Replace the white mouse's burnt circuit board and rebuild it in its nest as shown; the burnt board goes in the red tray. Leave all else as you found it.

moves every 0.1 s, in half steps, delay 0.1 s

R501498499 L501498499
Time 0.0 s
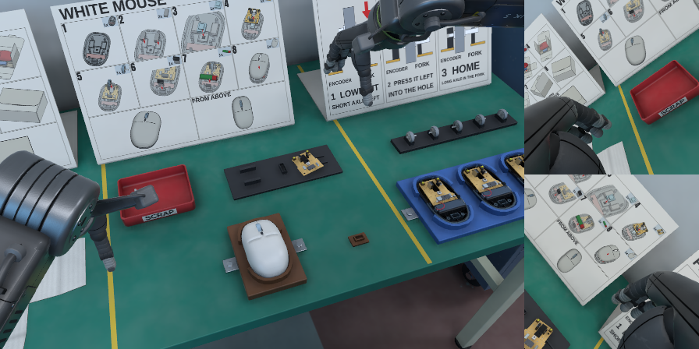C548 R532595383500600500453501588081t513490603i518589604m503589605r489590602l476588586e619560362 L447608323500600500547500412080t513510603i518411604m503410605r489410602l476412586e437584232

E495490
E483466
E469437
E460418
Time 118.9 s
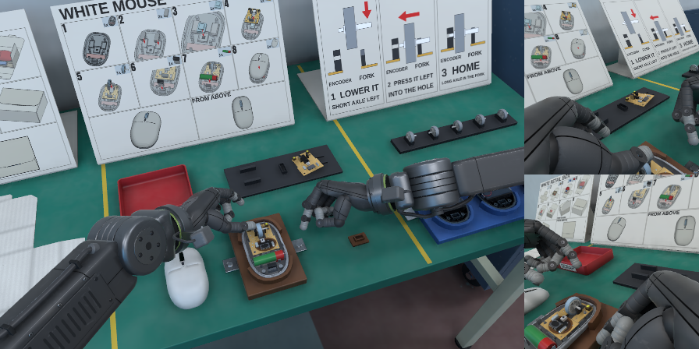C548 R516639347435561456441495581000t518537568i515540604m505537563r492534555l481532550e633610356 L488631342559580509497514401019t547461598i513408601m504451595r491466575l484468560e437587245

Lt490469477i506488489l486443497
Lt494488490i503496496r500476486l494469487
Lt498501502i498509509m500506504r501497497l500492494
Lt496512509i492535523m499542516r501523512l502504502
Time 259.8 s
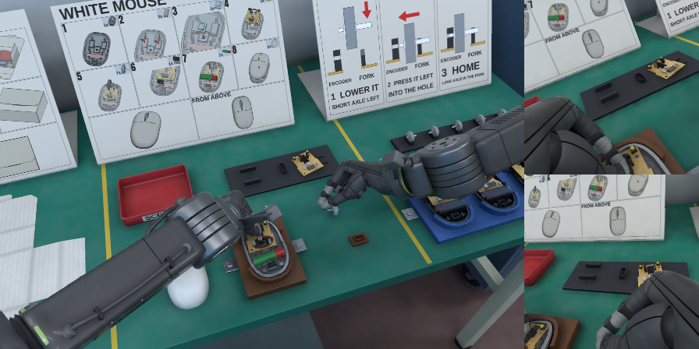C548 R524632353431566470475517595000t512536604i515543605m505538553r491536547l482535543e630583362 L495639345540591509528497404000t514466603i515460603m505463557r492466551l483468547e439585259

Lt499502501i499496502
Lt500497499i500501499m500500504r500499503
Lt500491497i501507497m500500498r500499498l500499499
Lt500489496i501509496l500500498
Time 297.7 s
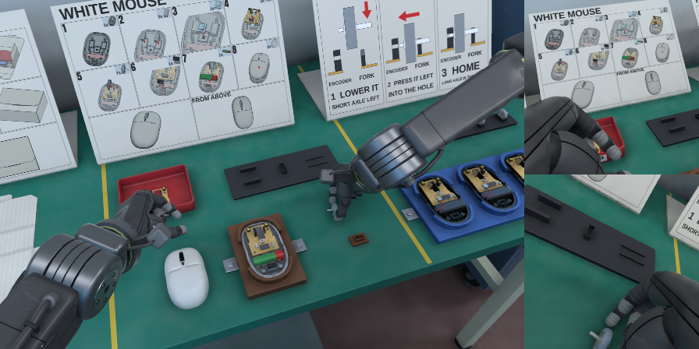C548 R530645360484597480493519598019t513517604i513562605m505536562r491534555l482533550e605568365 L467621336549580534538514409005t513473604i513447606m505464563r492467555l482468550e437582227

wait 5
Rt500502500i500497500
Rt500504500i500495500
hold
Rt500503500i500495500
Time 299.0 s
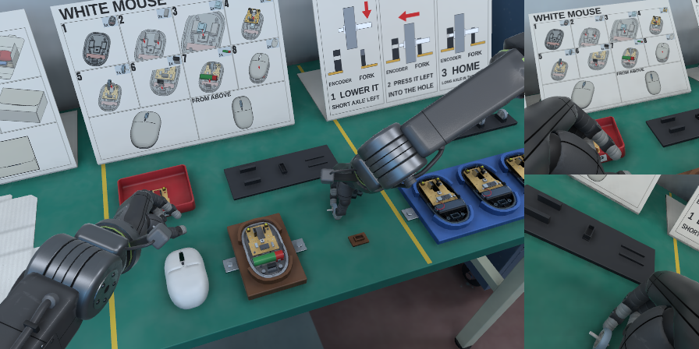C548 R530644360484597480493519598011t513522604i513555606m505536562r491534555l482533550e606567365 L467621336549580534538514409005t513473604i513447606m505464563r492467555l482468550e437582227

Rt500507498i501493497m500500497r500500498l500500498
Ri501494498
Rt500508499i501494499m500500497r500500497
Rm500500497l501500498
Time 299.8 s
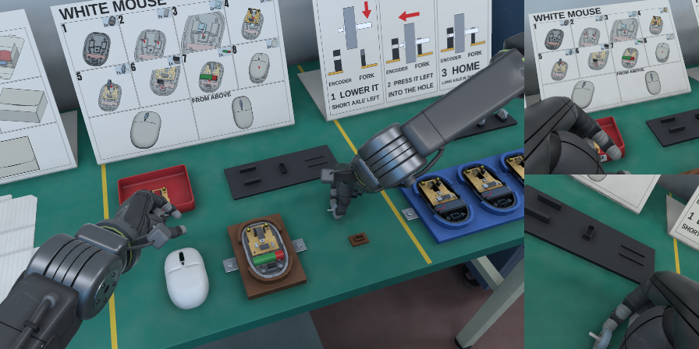C548 R530644360484597480493519598010t513522604i513554605m505537557r491534551l483533546e606567365 L467621336549580534538514409005t513473604i513447606m505464563r492467555l482468550e437582227

hold
hold
R502494497m500501499r500501499l500501499
R502490497500498500500
R501488498500492500500
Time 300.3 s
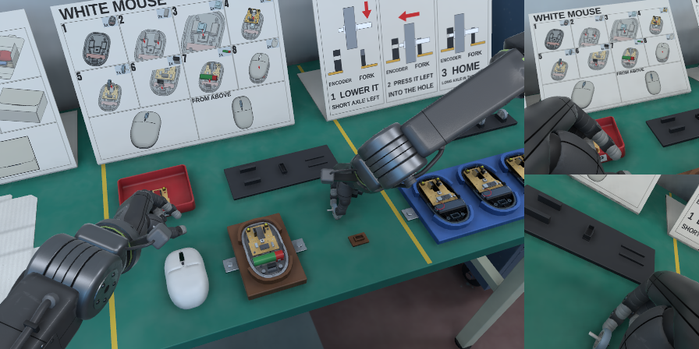C548 R530644360484597480493519598011t513522604i513553605m505537554r492534549l482534544e606567365 L467621336549580534538514409005t513473604i513447606m505464563r492467555l482468550e437582227

R502490501500484500500
R502492501500480500500r500501499
R502492504500476500500
R502494504500472500500
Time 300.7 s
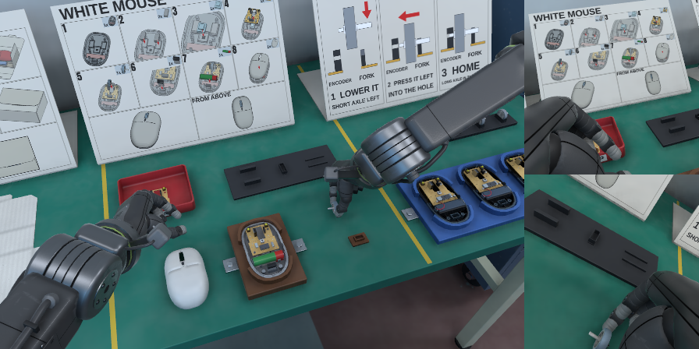C548 R530642360486597479485519597011t513522604i513553605m505538554r492535548l482534544e607566364 L467621336549580534538514409005t513473604i513447606m505464563r492467555l482468550e437582227

R502496504500468500500
R502498504499464502500
R502498504501464503500
R502498504501464503500
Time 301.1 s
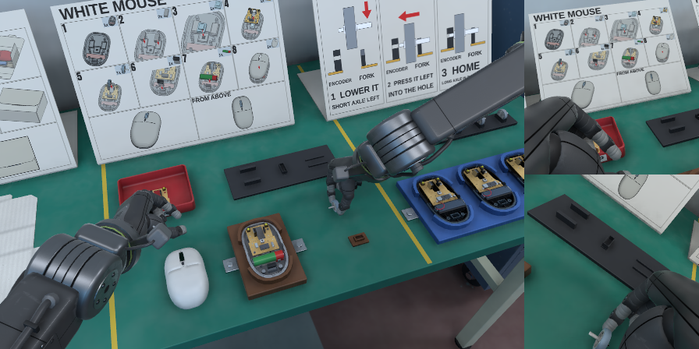C548 R530642361490597476466520592011t513522604i513553605m505538554r492535548l482534544e611566364 L467621336549580534538514409005t513473604i513447606m505464563r492467555l482468550e437582227

R503498502500464500500
R503498502500462500500
R502498504500462500500
R502500504500462500500e511496498
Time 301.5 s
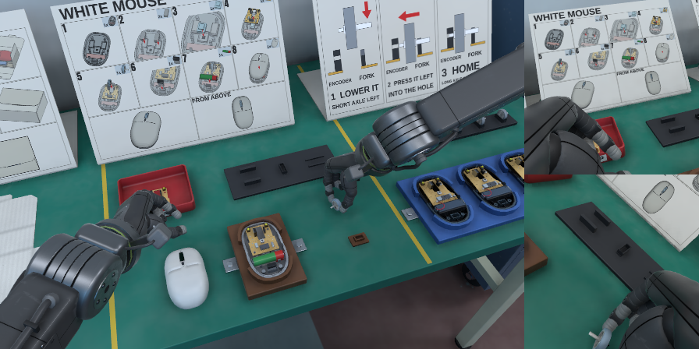C548 R530642362496597475447519582011t513522604i513553605m505538554r492535548l482534544e614566364 L467621336549580534538514409005t513473604i513447606m505464563r492467555l482468550e437582227

R502500504499464502500
R502500504499464502500
R502498504499464502500
R501498503500464500500
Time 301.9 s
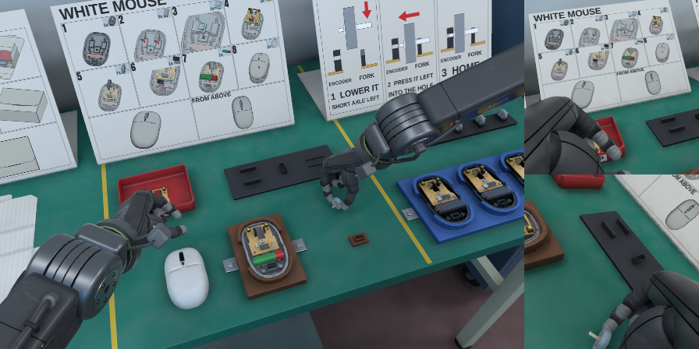C548 R530642362501597474430519569011t513522604i513553605m505538554r492535548l482534544e616566364 L467621336549580534538514409005t513473604i513447606m505464563r492467555l482468550e437582227

R501498503502464501500
R501498503502464501500
R502498504500462500500
R502500504500462500500
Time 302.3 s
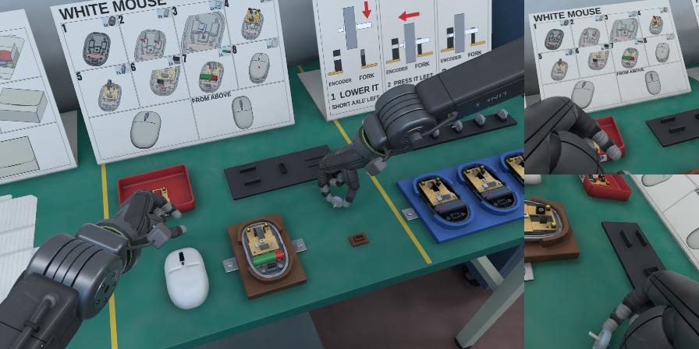C548 R530642363506597475417519552011t513522604i513553605m505538554r492535548l482534544e617566364 L467621336549580534538514409005t513473604i513447606m505464563r492467555l482468550e437582227

R503500502500464500500e499506502
R502502501499468502500
R502502501499472502500
R502504501500474500500
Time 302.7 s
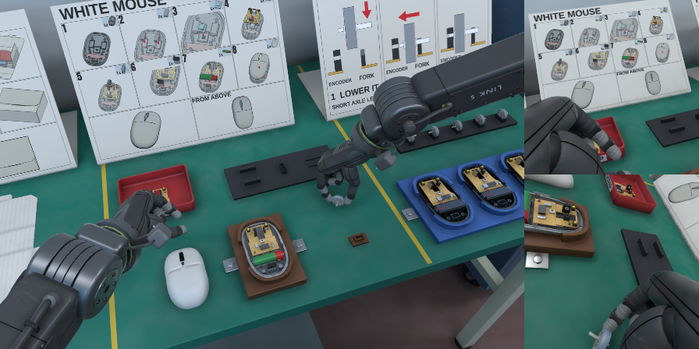C548 R530642364511597477408519534011t513522604i513553605m505538554r492535548l482534544e617568364 L467621336549580534538514409005t513473604i513447606m505464563r492467555l482468550e437582227

R504504501500478500500
R503504499500484500500
hold
hold
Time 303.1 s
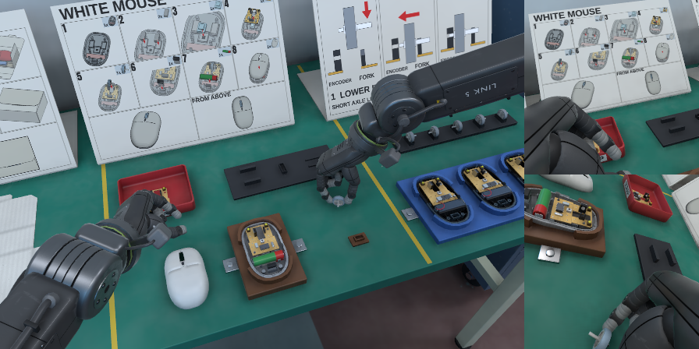C548 R531643364514597478404519522011t513522604i513553605m505538554r492535548l482534544e617570364 L467621336549580533538514409005t513473604i513447606m505464563r492467555l482468550e437582227

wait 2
R503502499
R503504499
R503506499
hold
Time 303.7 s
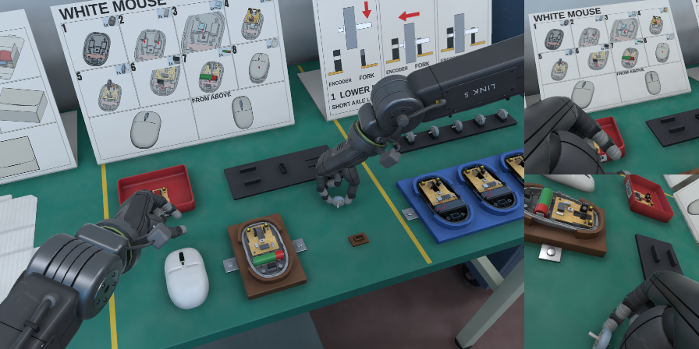C548 R531643364514597478404519522011t513522604i513553605m505538554r492535548l482534544e617571364 L467621336549580534538514409005t513473604i513447606m505464563r492467555l482468550e437582227

R501504498
hold
R501502498
R500502500
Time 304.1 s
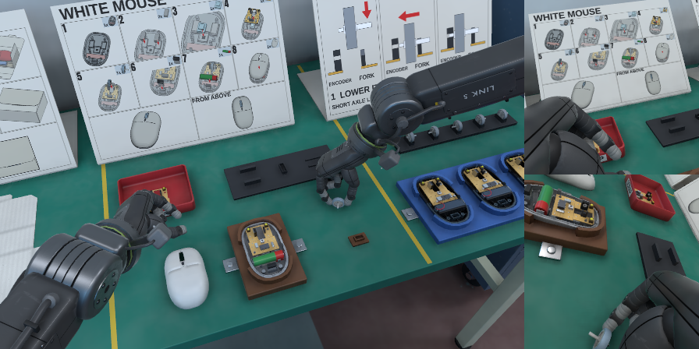C548 R531644364514597478404519522011t513522604i513553605m505538554r492535548l482534544e617571364 L467621336549580534538514409005t513473604i513447606m505464563r492467555l482468550e437582227

R501502498
R501498498
hold
hold
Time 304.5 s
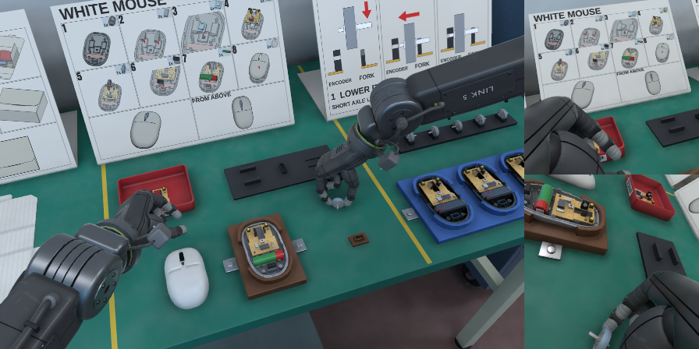C548 R531645364514597478404519522011t513522604i513553605m505538554r492535548l482534544e617571364 L467621336549580534538514409005t513473604i513447606m505464563r492467555l482468550e437582227

hold
hold
Rt501508498i500494499
Ri500495499
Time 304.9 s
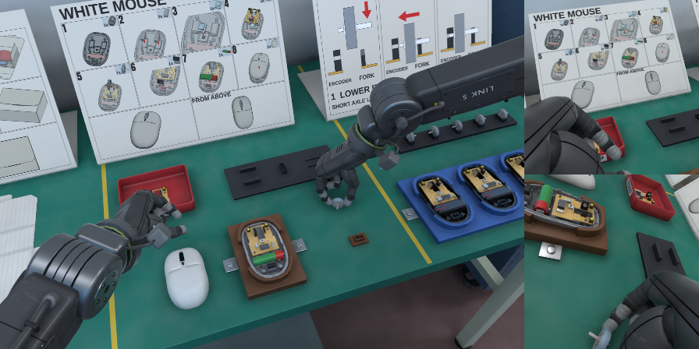C548 R531644364514597478404519522011t513522604i513553605m505538554r492535548l482534544e617571364 L467621336549580533538514409005t513473604i513447606m505464563r492467555l482468550e437582227

Rt500504499i500497499
Rt500499500i501499499
Rt500498500i501500499
Rt500498500i501501500
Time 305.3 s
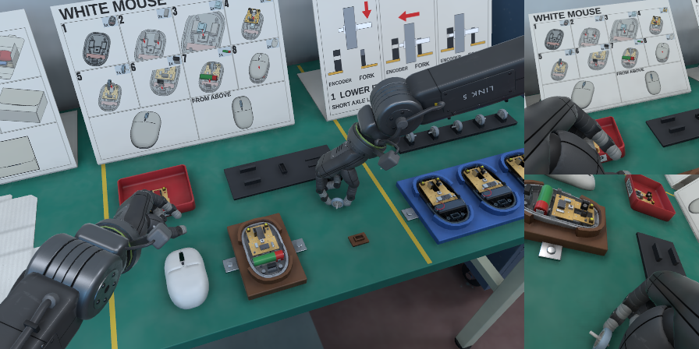C548 R531644364514597478404519522012t513522604i513554605m505537554r492535548l482534544e617571364 L467621336549580534538514409005t513473604i513447606m505464563r492467555l482468550e437582227

Rt500498500i500502500
Rt500497500i500503500
Rt500496500i500506500m500499503r500500501l500500501
Rm500500505r500498503l501498503
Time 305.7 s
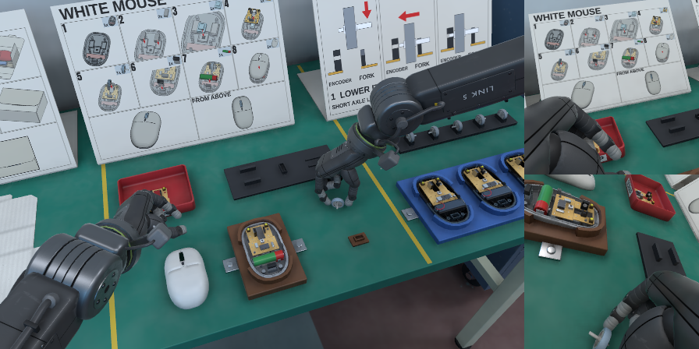C548 R531644364514597478404519522015t513519604i513556605m505537554r492535548l482534544e617571364 L467621336549580534538514409005t513473604i513447606m505464563r492467555l482468550e437582227

Ri499504500m500500505r500499505l500499504
Rm500500505
Rr500500503l500499502
R501496498l500499502
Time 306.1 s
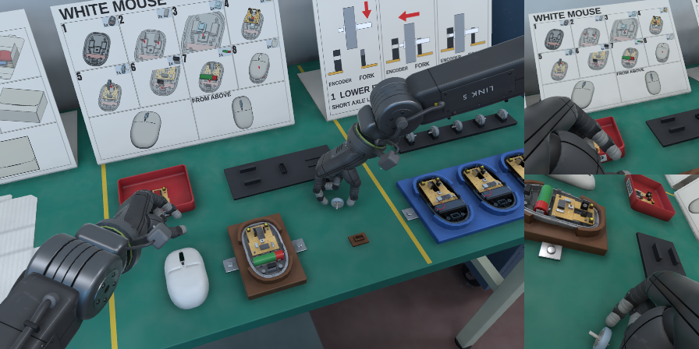C548 R531644364514597478404519522021t513516604i513562605m505537560r492534553l482533547e617571364 L467621336549580534538514409005t513473604i513447606m505464563r492467555l482468550e437582227

R501492498m500500501r500500502l500500501
R501486498l500500501
R501482498
R501476498l500500501
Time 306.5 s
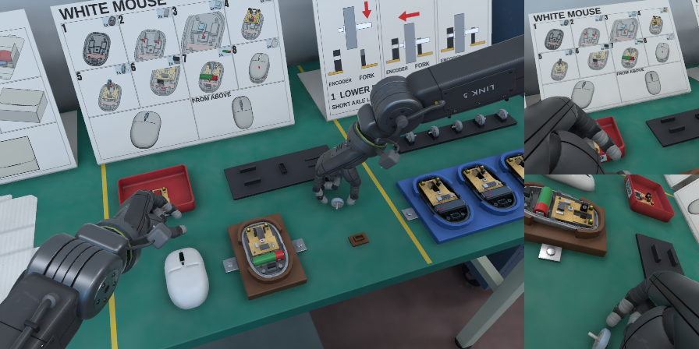C548 R530643364514597478404519522021t513516604i513562605m505537562r492534555l482533549e617571364 L467621336549580533538514409005t513473604i513447606m505464563r492467555l482468550e437582227

R503472499
R504470498
R504474498
hold
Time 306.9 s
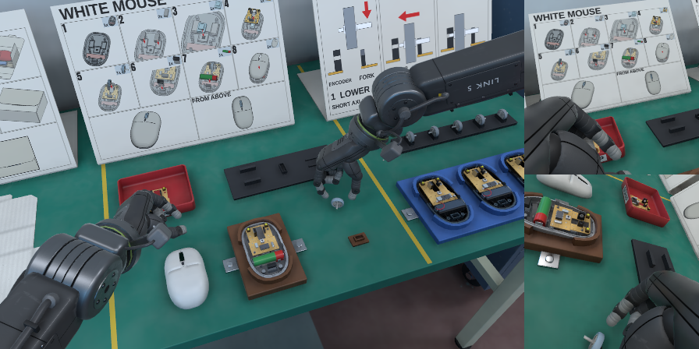C548 R531639364514597478404519522021t513516604i513562605m505537562r492534555l482532550e618569364 L467621336549580533538514409005t513473604i513447606m505464563r492467555l482468550e437582227

R501494498
hold
hold
R501500498500502500500
R503498499499514502500
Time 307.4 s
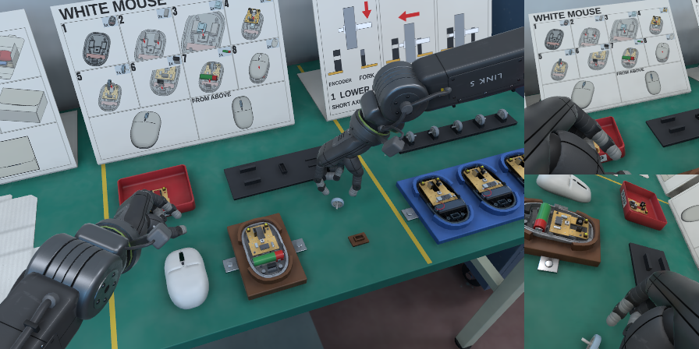C548 R531637364514597478404519522021t513516604i513562605m505537562r492534555l482533550e618568364 L467621336549580533538514409005t513473604i513447606m505464563r492467555l482468550e437582227

R503496499498530503500
R506494499495540504500
R506494499495544504500
R506496499495546504500e503480495
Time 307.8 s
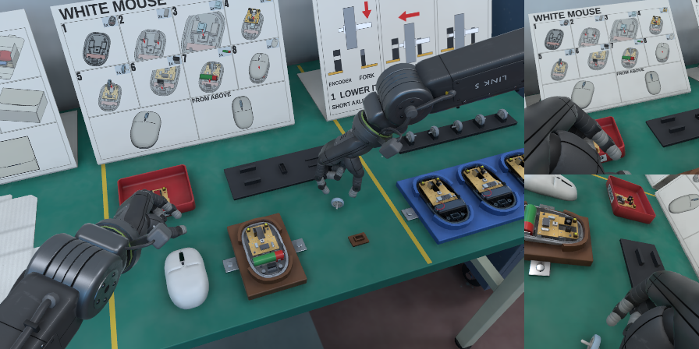C548 R531637364510596475408518534021t513516604i513562605m505537562r492534555l482533550e620567363 L467621336549580533538514409005t513473604i513447606m505464563r492467555l482468550e437582227

R504496501495546504500
R503494499495546504500
R504496498495544504500
R506496499495544504500
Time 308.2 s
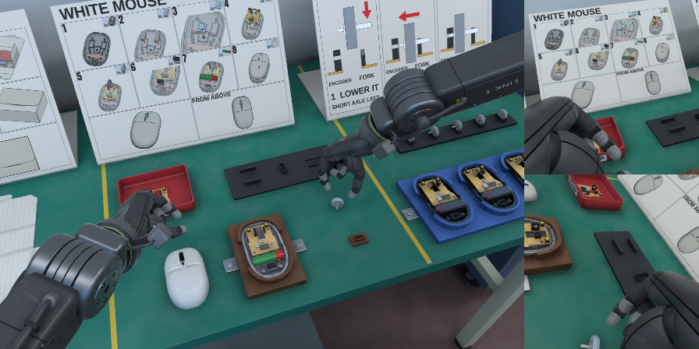C548 R531636364501596471420518557021t513516604i513562605m505537562r492534555l482533550e621564362 L467621336549580534538514409005t513473604i513447606m505464563r492467555l482468550e437582227

R506496499495544504500
R506496499495546504500
R504496498495546504500
R504496498497546505500e496496499
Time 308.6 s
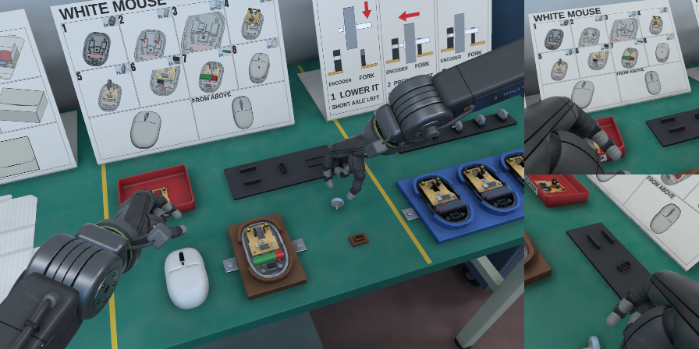C548 R531636364490595469437519576021t513516604i513562605m505537562r492534555l482533550e622564362 L467621336549580533538514409005t513473604i513447606m505464563r492467555l482468550e437582227

R504496498497544505500
R504496498498544506500
R505498496498546506500
R505498496498546506500
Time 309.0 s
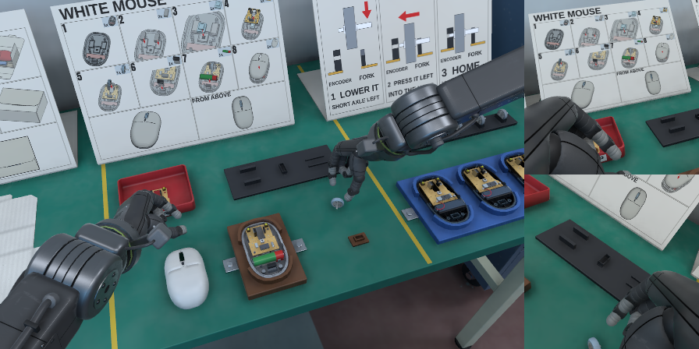C548 R531635364480593471459519589021t513516604i513562605m505537562r492534555l482533550e621564362 L467621336549580533538514409005t513473604i513447606m505464563r492467555l482468550e437582227

R505500496498546506500
R504498498498544506500
R504498498500544507500
R504498498500544507500
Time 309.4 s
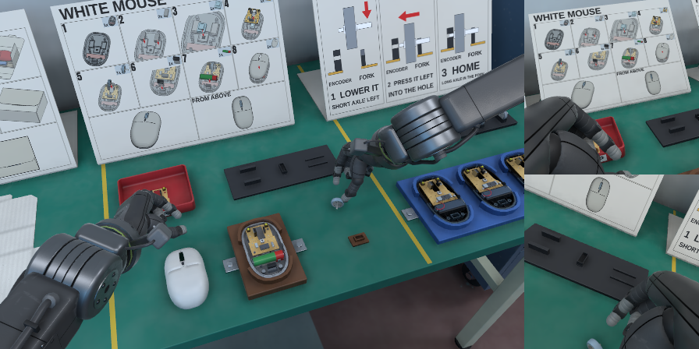C548 R532635364469592477484519597021t513516604i513562605m505537562r492534555l482533550e620565363 L467621336549580534538514409005t513473604i513447606m505464563r492467555l482468550e437582227

R503500495497546508500
R503498495497546508500e471498504
R503498495498546506500e466486501
R503500495501544506500e457474499
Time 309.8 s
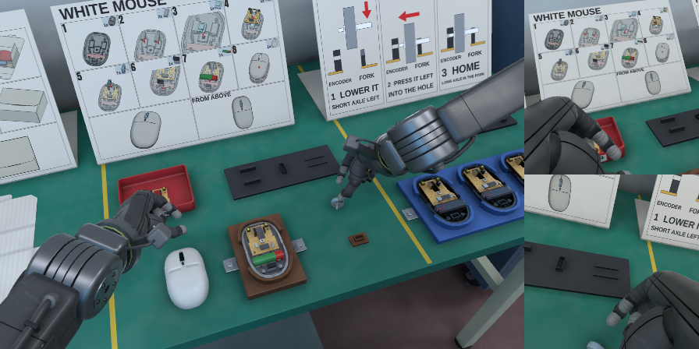C548 R532635364460590485509520598021t513516604i513562605m505537562r492534555l482533550e617566364 L467621336549580534538514409005t513473604i513447606m505464563r492467555l482468550e437582227

R503500495503544507500e450470495
R503500495504544505500e446466494
R503500492504546505500e441466491
R502500494504546505500e437466488
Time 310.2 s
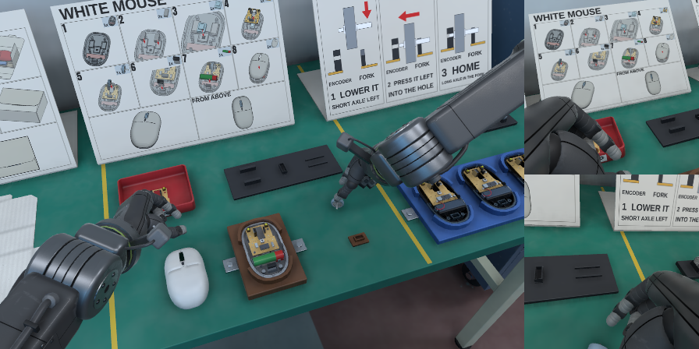C548 R532635364454589497534520592021t513516604i513562605m505537562r492534555l482533550e609561363 L467621336549580534538514409005t513473604i513447606m505464563r492467555l482468550e437582227

R502500494505546506500e437468486
R501500496505546506500e436468483
R502500497504546505500e436470480
R501500496504546505500e437470478
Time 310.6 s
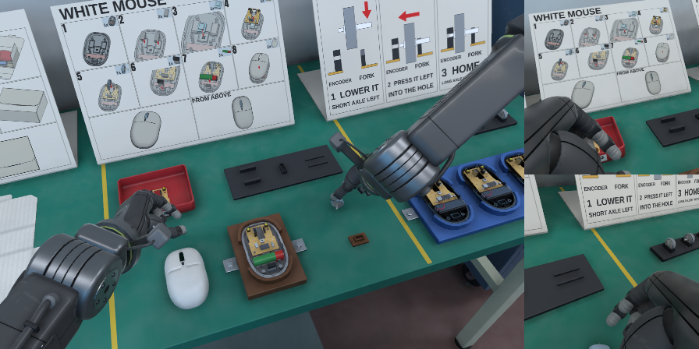C548 R532635363452587513557520580021t513516604i513562605m505537562r492534555l482533550e599556361 L467621336549580533538514409005t513473604i513447606m505464563r492467555l482468550e437582227

R502500497504544505500e438472477
R501500496504544505500e441474474
R502500497504544505500e442476472
R501502496505546503500e439480468
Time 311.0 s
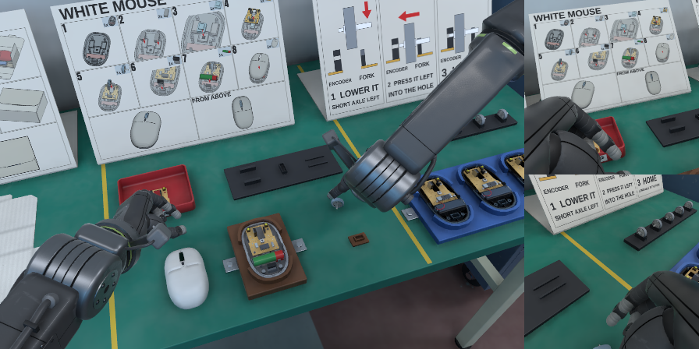C548 R532635363455585527575520563021t513516604i513562605m505537562r492534555l482533550e588550357 L467621336549580534538514409005t513473604i513447606m505464563r492467555l482468550e437582227

R501504496508546503500e436482466
R499504494507544500500e435486465
R499504494507544500500e437486464
R499504497506544502500e442490465
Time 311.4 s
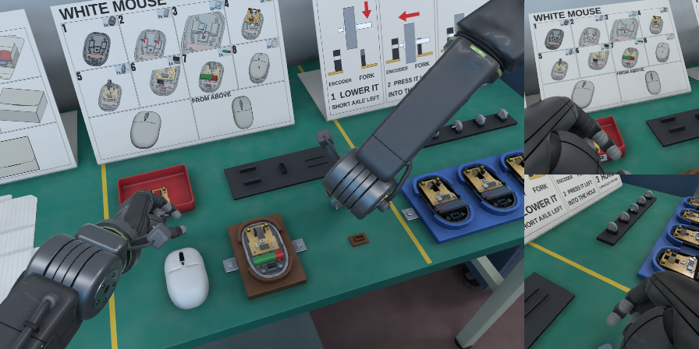C548 R532636363462583542589520541021t513516604i513562605m505537562r492534555l482533550e578547351 L467621336549580533538514409005t513473604i513447606m505464563r492467555l482468550e437583227

R499504497508544503500e446494465
R499502497508544503500
R498502496507544500500
R498504496506544502500
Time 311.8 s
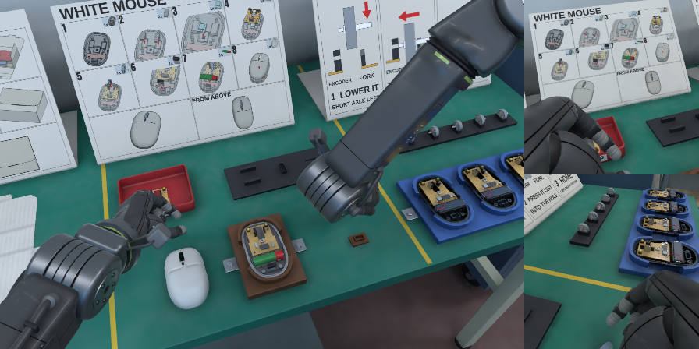C548 R532637363474580553596520518021t513516604i513562605m505537562r492534555l482533550e569546345 L467621336549580534538514409005t513473604i513447606m505464563r492467555l482468550e437582227

R497504498506544502500e464516485
R498504499506544502500e461510476
R499504497507542500500e460506473
R499502497506530502500
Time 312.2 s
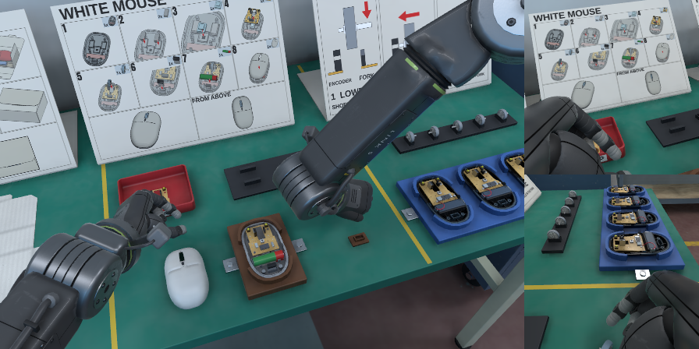C548 R532637363489578561598520492021t513516604i513562605m505537562r492534555l482533550e563548343 L467621336549580533538514409005t513473604i513447606m505464563r492467555l482468550e437582227

hold
hold
hold
hold
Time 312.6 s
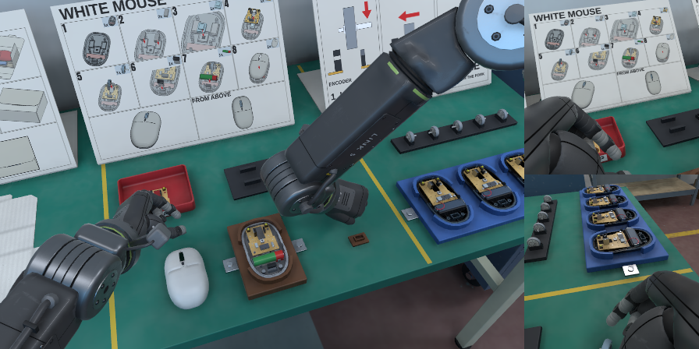C548 R531638363497576564596521480021t513516604i513562605m505537562r492534555l482533550e560549341 L467621336549580534538514409005t513473604i513447606m505464563r492467555l482468550e437582227

hold
R501504498
R504508498
R504512498
R504512498
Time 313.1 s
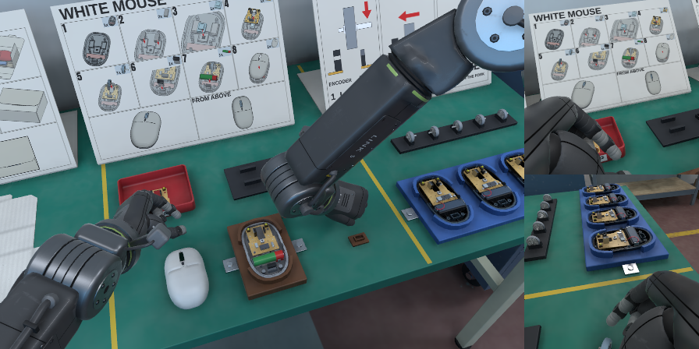C548 R531639362497576564596521480021t513516604i513562605m505537562r492534555l482533550e560549341 L467621336549580534538514409005t513473604i513447606m505464563r492467555l482468550e437582227

R502512497
R502512497
R501514498
R503514499e499520509
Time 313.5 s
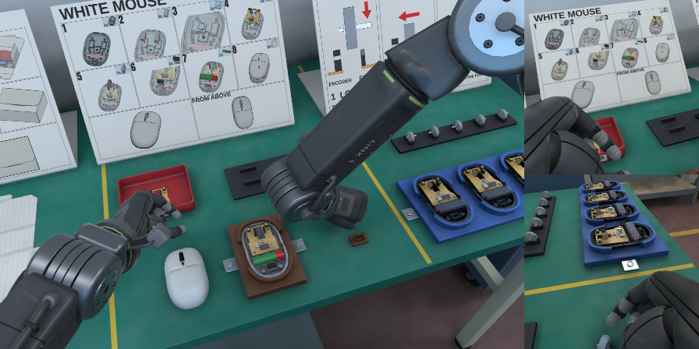C548 R532641362497576564596521480021t513516604i513562605m505537562r492534555l482533550e559551341 L467621336549580534538514409005t513473604i513447606m505464563r492467555l482468550e437582227

R503514499
R503512499
hold
R501504498
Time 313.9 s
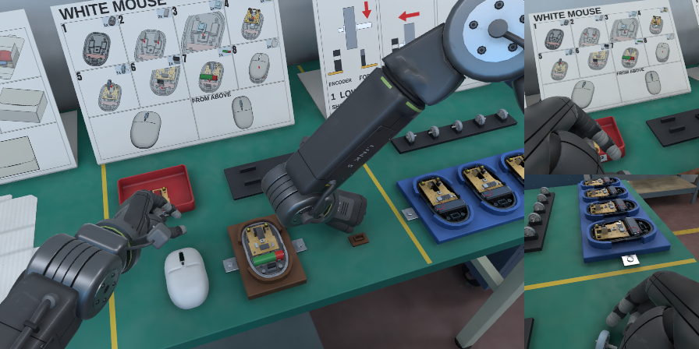C548 R532643362497576564596521480021t513516604i513562605m505537562r492534555l482533550e559553342 L467621336549580533538514409005t513473604i513447606m505464563r492467555l482468550e437582227

R501502498
R503504499
hold
hold
